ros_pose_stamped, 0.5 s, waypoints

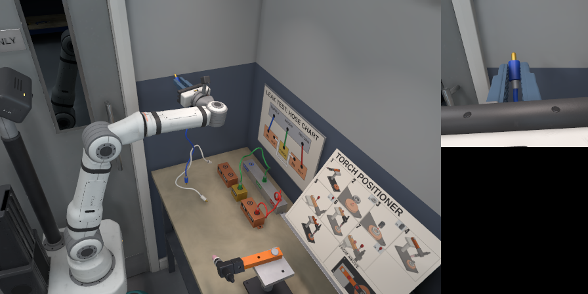R 472 301 1377, -36 93 11, 93 36 -1, 15. Camera 260 -825 1975, 25 74 -62, 95 -30 4
pose: {position: {x: 0.4725, y: 0.3014, z: 1.3768}, orientation: {x: -0.381, y: -0.549, z: -0.418, w: 0.616}}
gripper: {position: 0.0145}

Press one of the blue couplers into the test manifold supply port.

pose: {position: {x: 0.5109, y: 0.3377, z: 1.3768}, orientation: {x: -0.359, y: -0.559, z: -0.400, w: 0.631}}
gripper: {position: 0.0000}
